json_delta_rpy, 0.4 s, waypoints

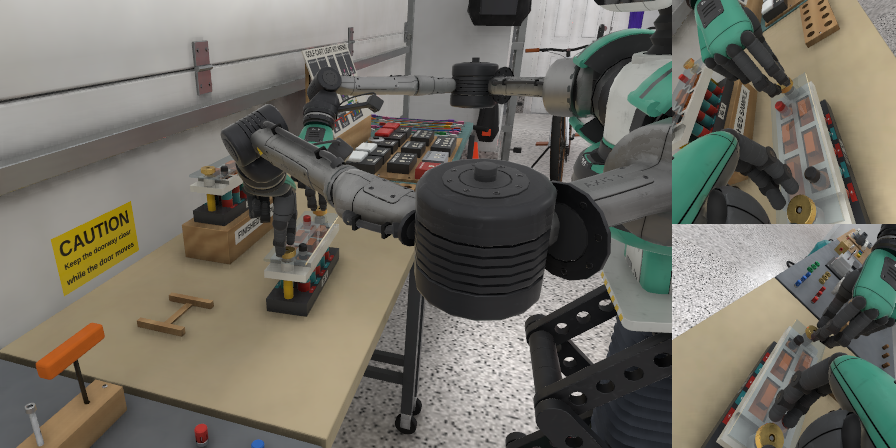R 541 -86 974, 0 3 -100, -9 100 3, 21, tips 17 29 124, 23 63 125, 6 66 126, -10 43 55, -22 42 51. L 543 99 970, 1 -3 -100, -26 96 -3, 19, tips 11 -29 124, 23 -66 126, 6 -60 124, -10 -43 56, -22 -42 51. Base. Camera 278 766 1298, 24 -89 -38, -96 -26 0

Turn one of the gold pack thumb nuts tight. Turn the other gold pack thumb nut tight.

{"right": {"position": {"x": -10.5, "y": -41.8, "z": 60.4}, "rotation": {"roll": -0.6, "pitch": 0.2, "yaw": -9.6}, "grip": 0.30, "thumb": {"thumb_x": -0.9, "thumb_y": -4.2, "thumb_z": 0.1}, "index": {"index_x": 0.2, "index_y": 5.7, "index_z": 1.2}, "middle": {"middle_x": 0.0, "middle_y": 3.0, "middle_z": 0.0}, "ring": {"ring_x": 0.0, "ring_y": -1.2, "ring_z": 5.3}, "little": {"little_x": 1.0, "little_y": -2.2, "little_z": 5.2}}, "left": {"position": {"x": -10.2, "y": 37.6, "z": 59.2}, "rotation": {"roll": 0.4, "pitch": 0.1, "yaw": 6.1}, "grip": 0.30, "thumb": {"thumb_x": 3.2, "thumb_y": 5.0, "thumb_z": 0.0}, "index": {"index_x": 0.2, "index_y": -2.4, "index_z": -0.6}, "middle": {"middle_x": 0.0, "middle_y": -8.0, "middle_z": 1.0}, "ring": {"ring_x": 0.0, "ring_y": 2.2, "ring_z": 6.2}, "little": {"little_x": 0.9, "little_y": 2.6, "little_z": 7.1}}, "base": {"forward": 0.0, "left": -0.1, "turn_left": 0.0}}
